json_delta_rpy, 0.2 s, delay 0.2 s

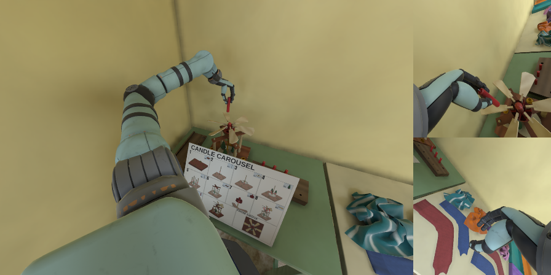R 482 -417 334, 9 -3 -100, 80 59 6, 32, tips 13 17 104, 20 61 105, 6 62 105. L 427 558 359, -1 -24 -97, -100 -5 2, 8, tips 13 -28 104, 20 -50 106, 6 -48 106. Base. Head 61 41. Camera 53 74 677, 34 66 -67, 87 -48 -4

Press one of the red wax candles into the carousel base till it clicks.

{"left": {"position": {"x": -13.1, "y": 32.2, "z": -24.6}, "rotation": {"roll": 0.0, "pitch": -0.3, "yaw": 1.1}, "grip": 0.00}}
